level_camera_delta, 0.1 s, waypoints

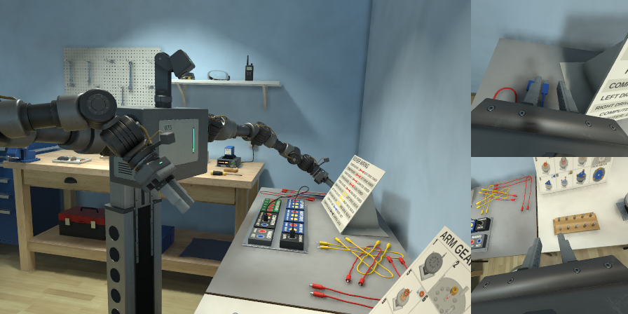R -106 234 727, 70 71 -9, -12 0 -99, 32. L 556 440 1741, 76 58 -29, -36 0 -93, 32. Base. Camera 513, 1 16 99, 100 -3 0

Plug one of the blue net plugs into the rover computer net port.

R500500500499499500500 L500500500500500500500 B500500500
